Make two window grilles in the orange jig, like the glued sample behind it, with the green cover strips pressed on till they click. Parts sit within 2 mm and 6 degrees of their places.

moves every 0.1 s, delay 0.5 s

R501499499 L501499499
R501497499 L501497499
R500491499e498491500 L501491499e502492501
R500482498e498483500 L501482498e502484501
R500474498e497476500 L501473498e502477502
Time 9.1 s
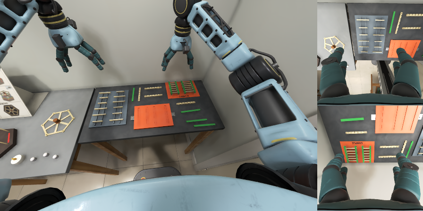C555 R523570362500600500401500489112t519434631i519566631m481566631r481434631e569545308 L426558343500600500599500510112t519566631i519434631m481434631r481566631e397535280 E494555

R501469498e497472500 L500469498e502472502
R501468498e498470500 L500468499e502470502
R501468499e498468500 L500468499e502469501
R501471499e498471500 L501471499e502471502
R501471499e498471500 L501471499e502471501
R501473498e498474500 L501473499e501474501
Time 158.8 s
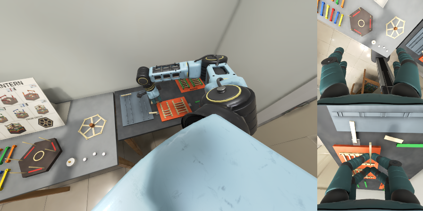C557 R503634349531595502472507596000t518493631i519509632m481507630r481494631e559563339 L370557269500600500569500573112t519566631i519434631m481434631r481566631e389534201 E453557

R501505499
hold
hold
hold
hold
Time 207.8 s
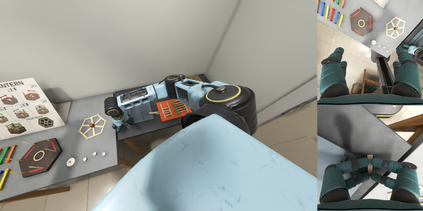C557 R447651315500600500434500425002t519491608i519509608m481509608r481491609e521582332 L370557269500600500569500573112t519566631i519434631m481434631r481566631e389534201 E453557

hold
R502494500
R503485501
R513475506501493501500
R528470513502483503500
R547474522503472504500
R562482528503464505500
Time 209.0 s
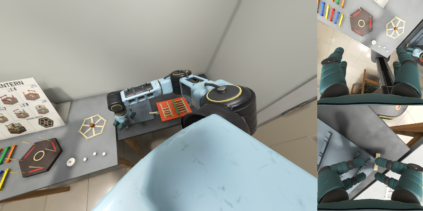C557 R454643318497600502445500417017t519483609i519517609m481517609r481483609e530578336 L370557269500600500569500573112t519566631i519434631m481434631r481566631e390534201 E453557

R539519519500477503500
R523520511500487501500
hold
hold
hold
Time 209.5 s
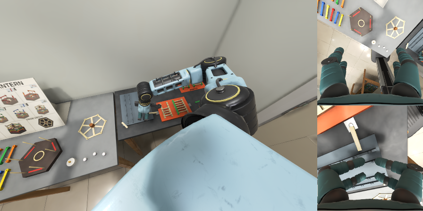C557 R481641330488599500496500400017t519483609i519517609m481517609r481483609e560564338 L370557269500600500569500573112t519566631i519434631m481434631r481566631e389534201 E453557

hold
hold
hold
hold
R499500498
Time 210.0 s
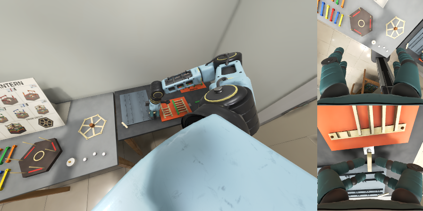C557 R491647335486599497517500401017t519483609i519517609m481517609r481483609e569560336 L370557269500600500569500573112t519566631i519434631m481434631r481566631e389534201 E453557

hold
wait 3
R500503500501500498500t500501499i500498499m500498499r500501500
R499506501501499497500t500503498i500495497m500495497r500504498
R500508501501499497500t500501500i500498499m500498499r500502500
R500508501t500503498i500495497m500495497r500505497
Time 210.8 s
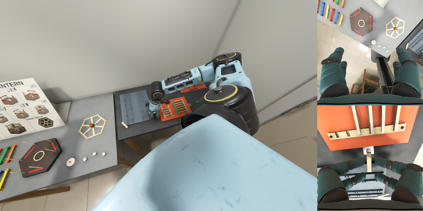C557 R491647335486599498517500401017t519483609i519517609m481517609r481483609e568561336 L370557269500600500569500573112t519566631i519434631m481434631r481566631e389534201 E453557

Rt500501500i500499500m500499500r500501500
Rt500503499i500496499m500496499r500504499
Rt500499502i500502502m500502502r500498502
hold
Ri500503502
hold
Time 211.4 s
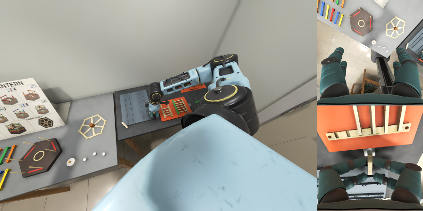C557 R491650335489599498518500402011t519486608i519513607m481513607r481487607e566562336 L370557269500600500569500573112t519566631i519434631m481434631r481566631e389534201 E453557

hold
R500501499
R500502499
R500503499
R500503499
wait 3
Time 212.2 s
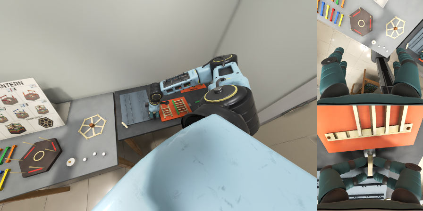C557 R491650336489599498518500402013t519485609i519514609m481514609r481486609e566563336 L370557269500600500569500573112t519566631i519434631m481434631r481566631e389534201 E453557

hold
Rt500505500i500495500m500495500r500505500
hold
Rt500505500i500495500
Rt500505500i500495500m500495500r500505500
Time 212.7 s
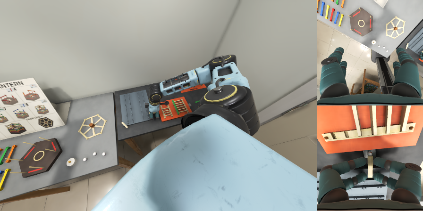C557 R490652336489599498518500402013t519485609i519514609m481514609r481485609e566563336 L370557269500600500569500573112t519566631i519434631m481434631r481566631e389534201 E453557

Rt500501499i500499499m500499499r500501499
Rt500501498i500497498m500498498r500503498
Rr500502498
R500499499t500502499i500497499m500497499r500503499
R501497500
R501496500
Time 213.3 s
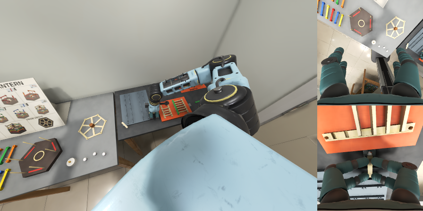C557 R490651336489599499518501402002t519491610i519509609m481509609r481490609e566563337 L370557269500600500569500573112t519566631i519434631m481434631r481566631e389534201 E453557

R501493500
R501489499i500497498
R504485495500504499500
R510484491500511498500
R516486486500520497500
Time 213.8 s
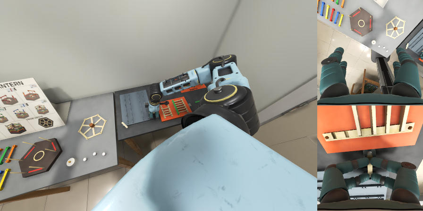C557 R490651336489599498518500402001t519491609i519508609m481508608r481492608e566563336 L370557269500600500569500573112t519566631i519434631m481434631r481566631e389534201 E453557

R520489482500528496500
R523493480500534496500
R525496479499537496500
R526499479498538495500
R526501480498538495500
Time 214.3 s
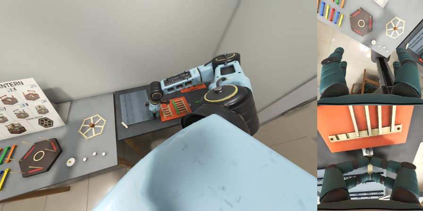C557 R492647334490599499512500401000t519491609i519508609m481508609r481492609e568561336 L370557269500600500569500573112t519566631i519434631m481434631r481566631e389534201 E453557

R523506481498534496500
R520511484498525497500
R514514489499516498500
R509514494499508499500
R504510497
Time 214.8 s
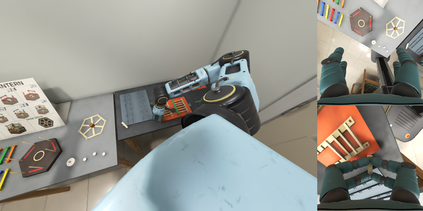C557 R501644327496600502467500406000t519491609i519508609m481508609r481492609e573558334 L370557269500600500569500573112t519566631i519434631m481434631r481566631e389534202 E453557

hold
hold
hold
hold
R500500499
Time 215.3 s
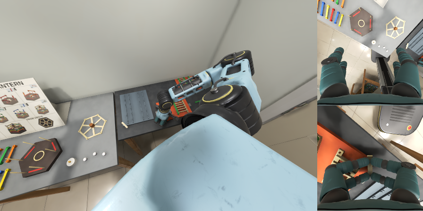C557 R507649323499600501441500419000t519491609i519508609m481508609r481492609e575558333 L370557269500600500569500573112t519566631i519434631m481434631r481566631e389534202 E453557

R500501499
R499502498
R500502498
R500502498
hold
R500502499
hold
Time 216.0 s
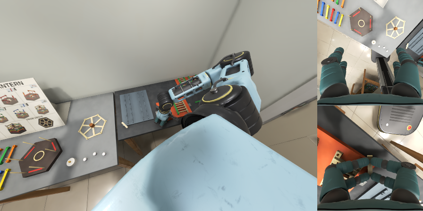C557 R507650323499600500441500419000t519491609i519508609m481508609r481492609e574558333 L370557269500600500569500573112t519566631i519434631m481434631r481566631e389534202 E453557

R500500499
hold
hold
Rt500501500i500497497
hold
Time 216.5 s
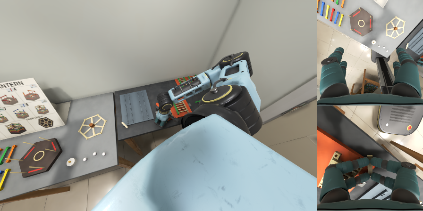C557 R507651322499600500441500419000t519491609i519508609m481508609r481492609e574559333 L370557269500600500569500573112t519566631i519434631m481434631r481566631e389534202 E453557

hold
Ri500497498
R501500500i500499499m500499499r500501499
Rt500499500i500501500m500501500r500499500
Rt500498500i500502500m500502500r500498500
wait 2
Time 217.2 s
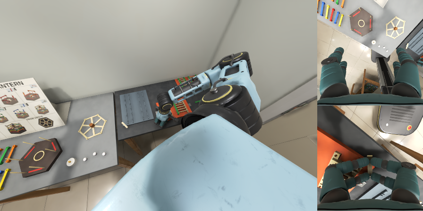C557 R507651322499600500441500419000t519491609i519508608m481508609r481491609e574559333 L370557269500600500569500573112t519566631i519434631m481434631r481566631e389534202 E453557

Rm500501500
hold
hold
R500495499i500501500
R500489499
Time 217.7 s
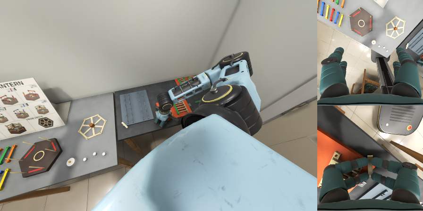C557 R507651322499600500441500419004t519490609i519510608m481510609r481490609e574559333 L370557269500600500569500573112t519566631i519434631m481434631r481566631e389534202 E453557

R500479499502500502500
R501471498503500504500
R501466498505500506500
R501465498505500507500
R500472498504500506500
